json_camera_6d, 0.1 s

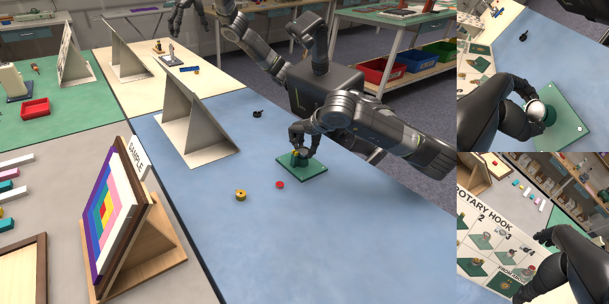R -126 -411 897, 3 80 61, -86 33 -40, 96, tips 15 -12 123, 21 106 124, 4 106 125, -13 107 122, -28 104 102. L 238 -8 831, 2 80 60, 41 54 -73, 37, tips 14 -20 125, 24 -71 125, 6 -73 126, -10 -43 56, -22 -42 51. Base. Camera 568, -3 -80 -60
{"right": {"position": [-0.126, -0.411, 0.897], "rotation": [0.516, 0.506, -0.691, -0.856, 0.333, -0.395], "gripper": 0.096, "thumb": [0.015, -0.012, 0.123], "index": [0.021, 0.106, 0.124], "middle": [0.004, 0.106, 0.125], "ring": [-0.013, 0.107, 0.122], "little": [-0.028, 0.104, 0.102]}, "left": {"position": [0.238, -0.008, 0.831], "rotation": [0.910, -0.267, 0.316, 0.413, 0.541, -0.732], "gripper": 0.037, "thumb": [0.014, -0.020, 0.125], "index": [0.024, -0.071, 0.125], "middle": [0.006, -0.073, 0.126], "ring": [-0.010, -0.043, 0.056], "little": [-0.022, -0.042, 0.051]}, "base": [0.000, 0.000, 0.000]}

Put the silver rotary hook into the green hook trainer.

{"right": {"position": [-0.126, -0.411, 0.897], "rotation": [0.516, 0.506, -0.692, -0.856, 0.334, -0.395], "gripper": 0.096, "thumb": [0.015, -0.012, 0.123], "index": [0.021, 0.106, 0.124], "middle": [0.004, 0.106, 0.125], "ring": [-0.013, 0.107, 0.122], "little": [-0.028, 0.104, 0.102]}, "left": {"position": [0.239, -0.006, 0.832], "rotation": [0.910, -0.268, 0.315, 0.413, 0.541, -0.733], "gripper": 0.022, "thumb": [0.016, -0.031, 0.123], "index": [0.023, -0.068, 0.124], "middle": [0.006, -0.066, 0.124], "ring": [-0.010, -0.043, 0.056], "little": [-0.022, -0.042, 0.051]}, "base": [0.000, 0.000, 0.000]}
